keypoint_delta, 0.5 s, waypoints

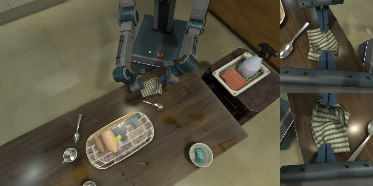R -16 898 475, 47 87 14, 28 0 -96, 3. L 89 857 489, -59 81 1, 1 -1 100, 2. Camera 1418, -3 90 43, 100 3 0

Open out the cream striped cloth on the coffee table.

R500500500499500505501500496 L512508566520512445534511456
